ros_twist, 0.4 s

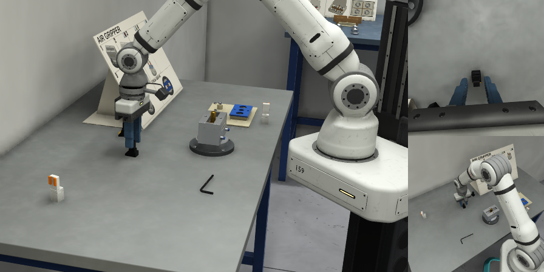R 459 -375 43, 0 0 -100, 83 56 0, 32. Base. Camera 1235 954 681, -56 -74 -37, -81 59 4

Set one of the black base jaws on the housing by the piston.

twist: {linear: {x: 0.002, y: 0.002, z: -0.014}, angular: {x: 0.00, y: 0.00, z: 0.00}}
gripper: {position: 0.032}
cmd_vel: {linear: {x: 0.000, y: 0.000}, angular: {z: 0.000}}
